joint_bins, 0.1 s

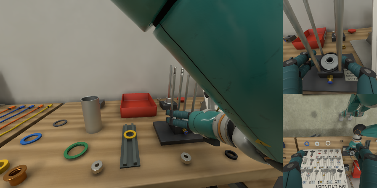R joints 17 143 -3 105 -37 85 102, 309 -393 356, 0 0 -100, 0 100 0, 126, tips 0 -75 146, 12 74 147, -12 74 147. L joints 111 -16 -117 68 -133 81 32, 491 -192 62, 93 6 -37, -1 -98 -18, 58, tips 0 35 146, 12 -42 147, -12 -38 147. Torso joints 487. Base. Head -9 17. Camera 201 -14 239, 94 -14 -30, -15 -99 0

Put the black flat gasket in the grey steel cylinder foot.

128 128 128 128 128 128 128 255 128 128 128 128 128 128 128 128 128 130 128 130 131 129 131 129 144 128 132 128 128 126 128 128 126 128 128 128 128 128 128 128
